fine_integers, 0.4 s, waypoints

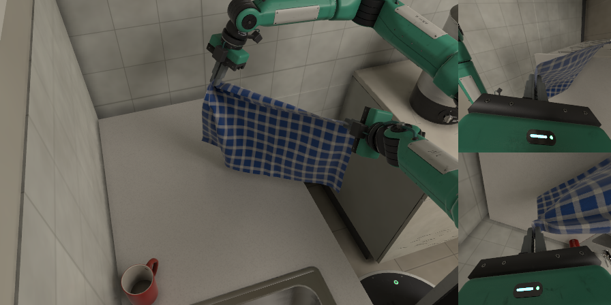R 601 -662 308, 38 -1 -92, -47 86 -20, 4. L 328 -373 317, -5 -86 -51, 38 46 -81, 3. Camera 835 175 973, -21 -63 -75, -95 31 1
60055,-66220,30763,-7231,26661,-1519,422,32768,-37342,31716,5367,25512,-14715,304

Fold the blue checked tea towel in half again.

60048,-66236,30780,-7205,26650,-1543,51,32745,-37327,31734,5361,25515,-14728,493
